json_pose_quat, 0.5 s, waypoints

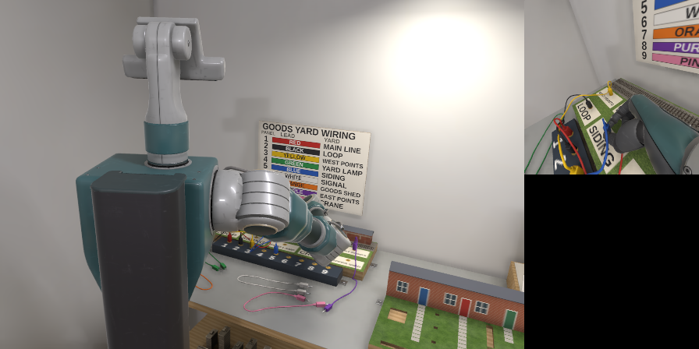R 680 -134 59, -20 72 -66, 97 26 -1, 0, tips 15 37 124, 16 58 125, 7 45 63, -10 43 56, -22 42 51. Camera -616 -199 675, 95 4 -30, 5 -100 2
{"arm": {"position": [0.680, -0.134, 0.059], "rotation": [0.330, -0.557, -0.720, -0.248], "gripper": 0.000, "thumb": [0.015, 0.037, 0.124], "index": [0.016, 0.058, 0.125], "middle": [0.007, 0.045, 0.063], "ring": [-0.010, 0.043, 0.056], "little": [-0.022, 0.042, 0.051]}}

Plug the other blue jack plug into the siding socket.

{"arm": {"position": [0.680, -0.133, 0.055], "rotation": [0.330, -0.558, -0.721, -0.247], "thumb": [0.018, 0.057, 0.115], "index": [0.020, 0.037, 0.116], "middle": [0.006, 0.045, 0.063], "ring": [-0.010, 0.044, 0.056], "little": [-0.021, 0.041, 0.051]}}
